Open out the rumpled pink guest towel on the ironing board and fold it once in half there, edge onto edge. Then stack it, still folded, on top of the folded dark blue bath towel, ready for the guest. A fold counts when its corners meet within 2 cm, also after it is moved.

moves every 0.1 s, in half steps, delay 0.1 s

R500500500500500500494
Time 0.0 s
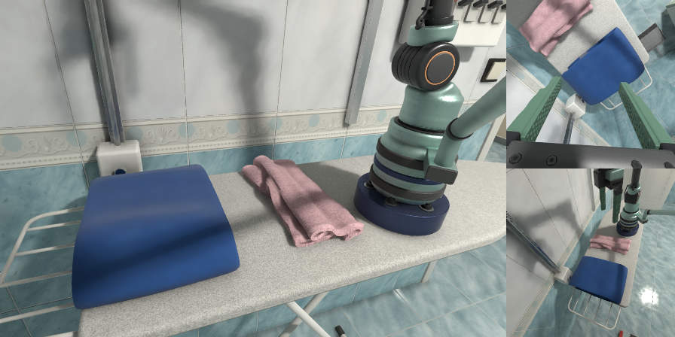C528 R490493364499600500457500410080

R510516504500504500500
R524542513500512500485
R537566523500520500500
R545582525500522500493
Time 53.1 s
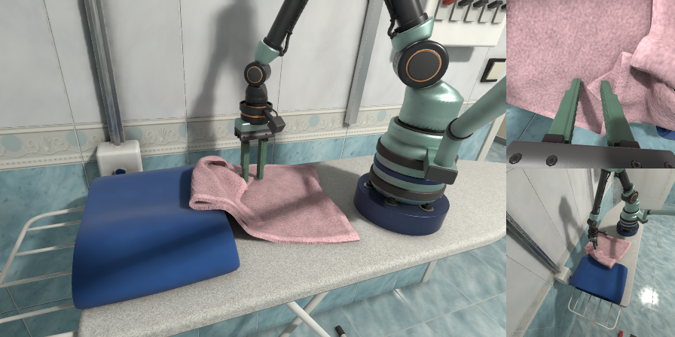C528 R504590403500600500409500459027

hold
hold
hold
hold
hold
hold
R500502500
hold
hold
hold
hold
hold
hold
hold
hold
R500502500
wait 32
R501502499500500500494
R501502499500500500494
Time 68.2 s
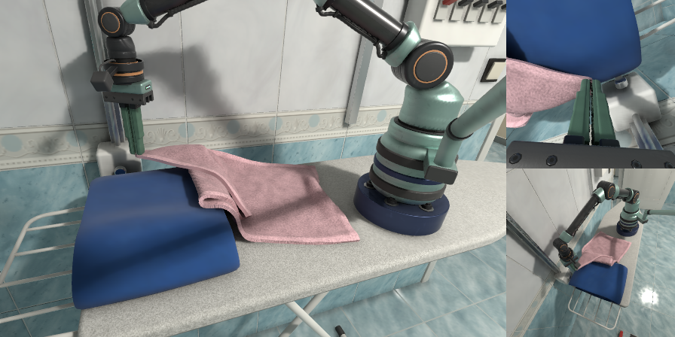C528 R443570391500600500402500518002

R497502500500502500500
hold
R500500500
hold
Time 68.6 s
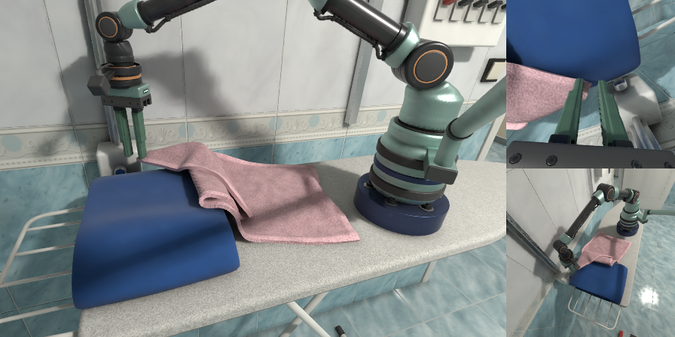C528 R443572391500600500402500519019

hold
R500474500
R504450499500498500506
R521442490500486500500
R544446479500474500513
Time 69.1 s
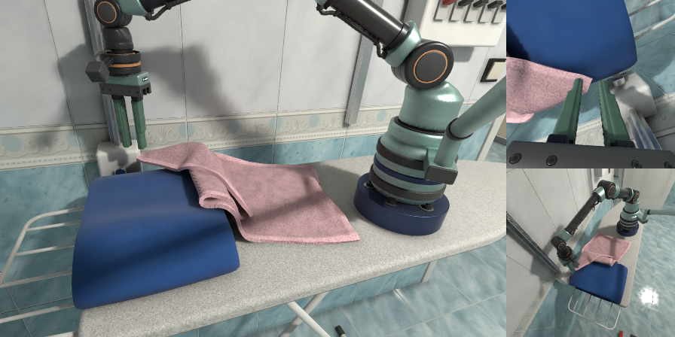C528 R444563390500600500401500515025

R569456467500460500500
R588470460500452500500
R597480456500450500500
R602490455500452497500
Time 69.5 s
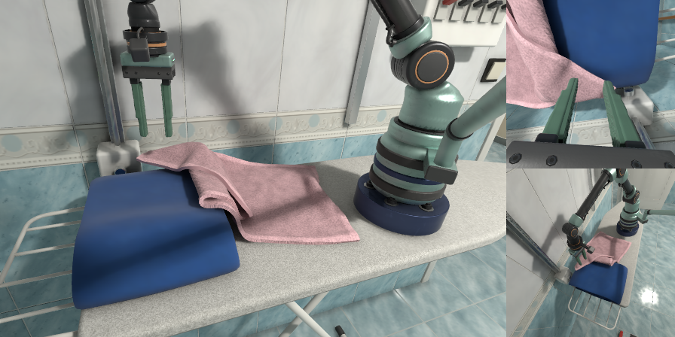C528 R459556383499600500401499486034

R599500455500456497500
R597510456500460497500
R597518456500464497500
R599526455501464499500
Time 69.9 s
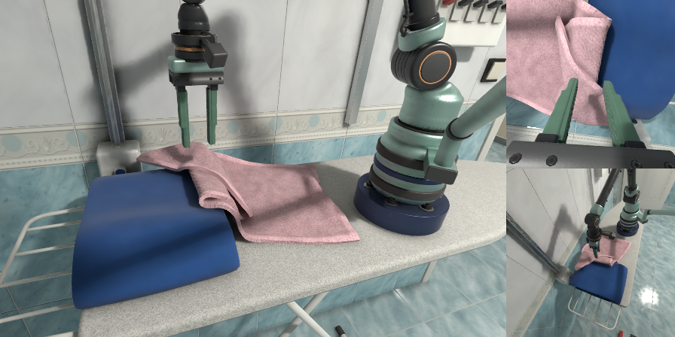C528 R484557372500600500412500453034

R589532459500470500500
R575534464501476499500
R551526477500484497500
R521510490
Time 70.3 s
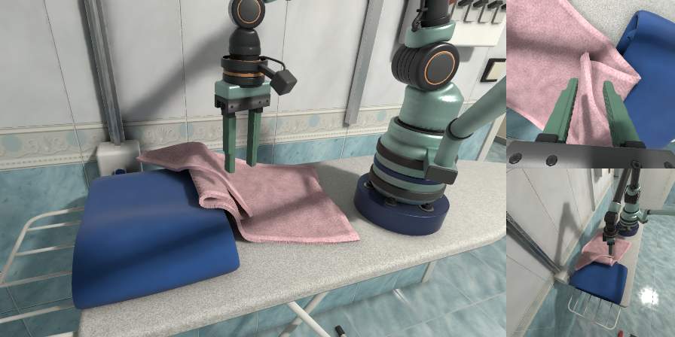C528 R499563365500600500422500438034

R504502499
hold
R500500500500500500500
R500500500
R503510500500496500500
R504526499500488500500
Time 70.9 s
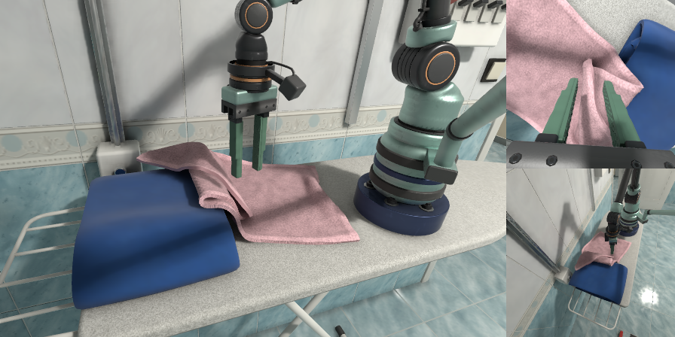C528 R500564365500600500422500437034

R507538496500480500500
R508542497500478500500
R507532499500484500500
R504516499
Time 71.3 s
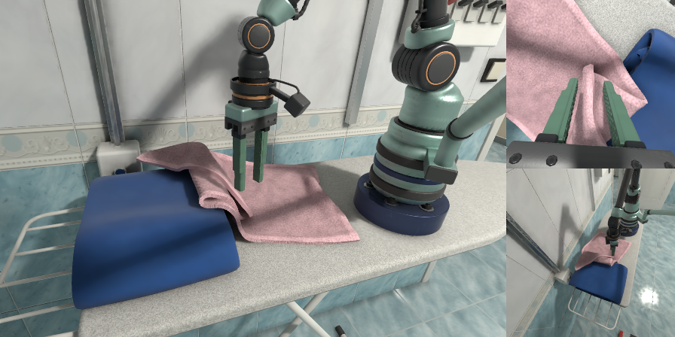C528 R502572364500600500432500427034

hold
hold
hold
R497528506497500511495
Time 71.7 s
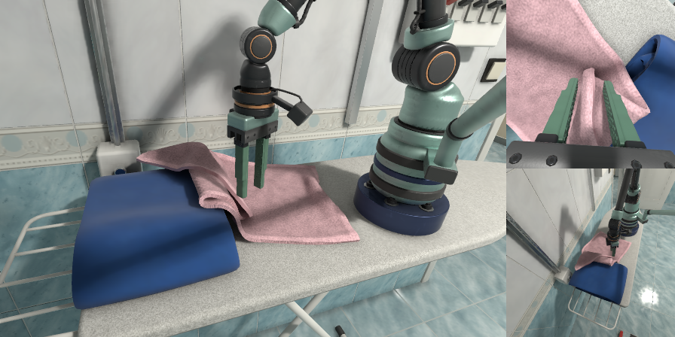C528 R502573364500600500433500426034

R496556510496500521493
R497566508496500521500
R499560504497500514500
R500546503499500507500
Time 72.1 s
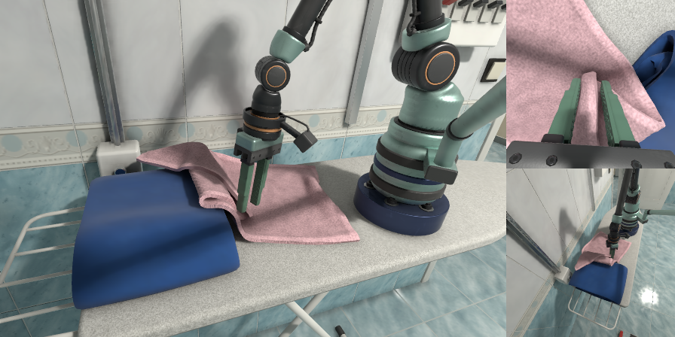C528 R501586366487599497434489426027

R500528503
R500512500
hold
R500500500
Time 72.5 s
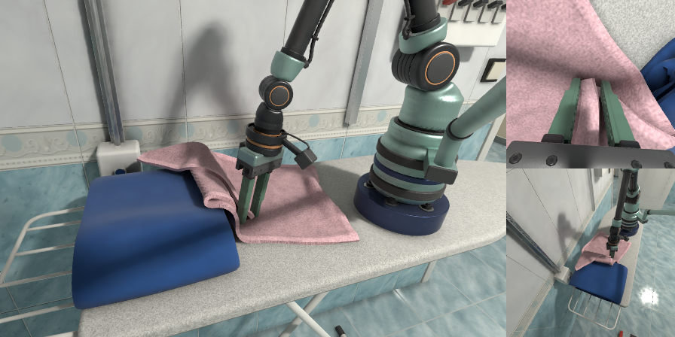C528 R501590366486599497434488426027

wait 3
R500502500
hold
R500502500500500500490
R500500500500500500490
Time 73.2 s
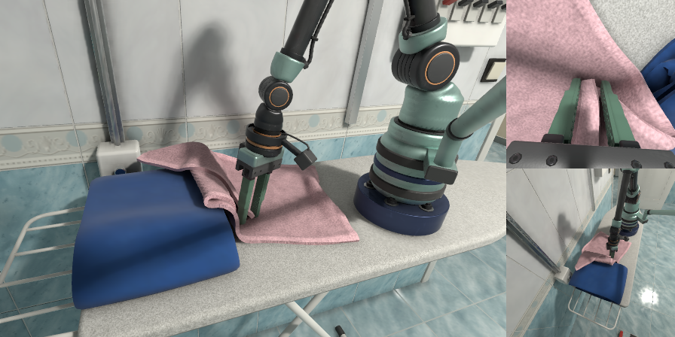C528 R501590366486599497434488426027

R500500500500500500490
R500502500500500500490
hold
hold
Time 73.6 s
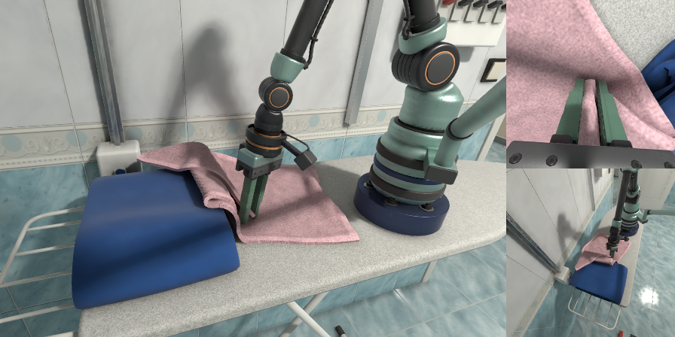C528 R501590366486599497434489426012

hold
hold
R500502500500500500494
R500502500500500500494
hold
